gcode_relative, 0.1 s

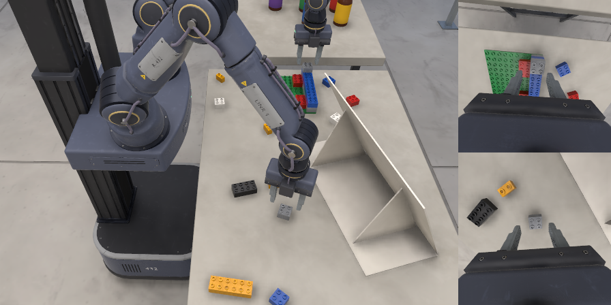R 453 -344 58, 0 1 -100, 94 -33 -1, 56. L 561 206 93, 0 0 -100, 100 1 0, 49. Base. Camera 328 -894 851, -2 67 -75, 100 3 0

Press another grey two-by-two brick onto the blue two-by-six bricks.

T2 G91 G1 X-6.2 Y-17.4 Z1.3 A0.0 B0.0 C0.0 S50.7
